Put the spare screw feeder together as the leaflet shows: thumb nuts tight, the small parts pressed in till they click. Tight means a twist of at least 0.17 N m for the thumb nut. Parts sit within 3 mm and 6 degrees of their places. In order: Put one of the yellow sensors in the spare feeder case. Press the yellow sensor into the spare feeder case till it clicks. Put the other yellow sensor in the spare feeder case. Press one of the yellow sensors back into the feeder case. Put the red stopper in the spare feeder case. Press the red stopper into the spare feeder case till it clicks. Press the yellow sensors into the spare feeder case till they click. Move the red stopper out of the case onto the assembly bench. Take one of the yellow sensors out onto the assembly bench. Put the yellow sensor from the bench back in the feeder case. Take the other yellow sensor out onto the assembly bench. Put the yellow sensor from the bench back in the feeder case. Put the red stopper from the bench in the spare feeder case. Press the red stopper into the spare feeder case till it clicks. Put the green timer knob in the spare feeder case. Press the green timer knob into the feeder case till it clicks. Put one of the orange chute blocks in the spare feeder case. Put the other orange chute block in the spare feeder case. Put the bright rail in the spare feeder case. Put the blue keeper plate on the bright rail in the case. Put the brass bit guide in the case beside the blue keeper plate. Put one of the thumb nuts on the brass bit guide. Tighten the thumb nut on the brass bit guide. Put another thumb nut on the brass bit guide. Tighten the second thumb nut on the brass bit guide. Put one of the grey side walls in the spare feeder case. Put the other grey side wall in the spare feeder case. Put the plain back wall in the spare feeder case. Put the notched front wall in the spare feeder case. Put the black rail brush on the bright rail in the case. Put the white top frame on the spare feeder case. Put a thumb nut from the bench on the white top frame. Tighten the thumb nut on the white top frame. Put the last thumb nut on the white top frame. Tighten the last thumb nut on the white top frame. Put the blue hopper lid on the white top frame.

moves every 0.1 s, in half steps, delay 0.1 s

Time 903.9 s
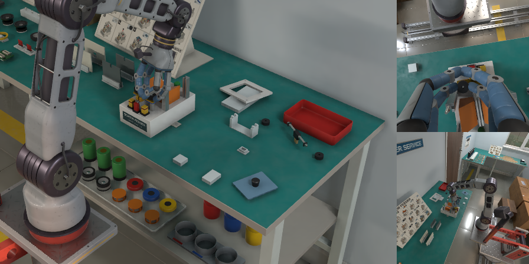C536 R470742629471593476435500576000t518493643i518503641m482517646r482483646e431648578

R499500501500526500500
R500500503500534500500
R499502504500538500500
R499502504500538500500
R500502503500538500500
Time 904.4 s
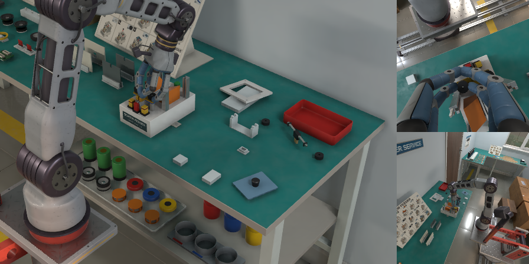C536 R470742629466593485458500591000t518493643i518503641m482517646r482483646e431647576

R500502503500538500500
R500502503500540500500
R499500504500540500500
R499500504500540500500
R499500504500538500500
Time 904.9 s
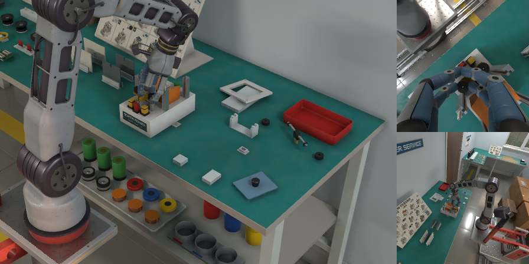C536 R469742631463593497491500600000t518493643i518503641m482517646r482483646e430647573

R500500503500538500500
R500500503500538500500
R500500503500540500500
R502500504500540500500
R502500504500538500500
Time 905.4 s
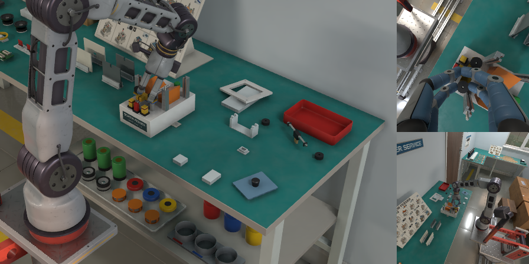C536 R469742632464593509524500597000t518493643i518503641m482517646r482483646e427646569

R500500503500538500500
R500500503500538500500
R502500504500538500500
R502502504500538500500
R500500503501532499500
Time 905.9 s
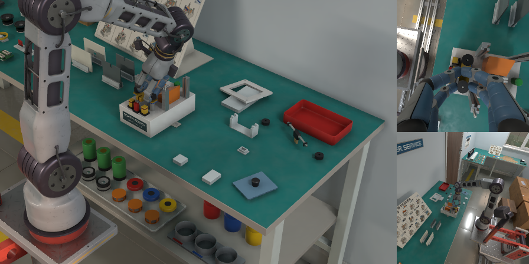C536 R470742633468593520554500584000t518493643i518503641m482517646r482483646e423645566

R501500501501522499500
R500500500500512500500
R500500500
hold
hold
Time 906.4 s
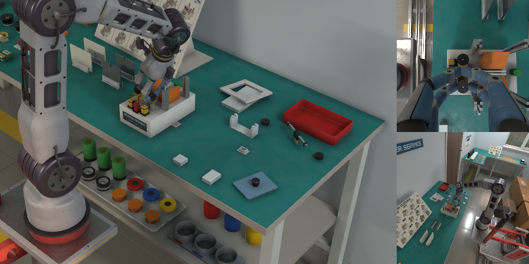C536 R470742633471593523563500578000t518493643i518503641m482517646r482483646e421645564

Rt500509495i500487493m500471486r500529486
Rt500500499i500499499m500484493r500516493
Rt500489503i500514504m500500499r500500499
Rt500485503i500520505m500506500r500494500
Rt500487503m500506500
Rm500506501r500495501
Rt500498501m500502501r500498501
